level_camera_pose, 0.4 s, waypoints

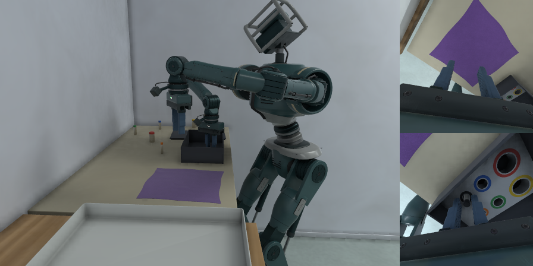R 50 402 1288, 0 100 0, -83 0 56, 21. L -72 239 980, 0 100 0, -41 0 91, 45. Base. Camera 1284, 0 25 97, 100 0 0
R513601572500600500417500556021 L482560495500600500459500591045 B500500500

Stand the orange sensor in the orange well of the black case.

R512592572500600500417500556046
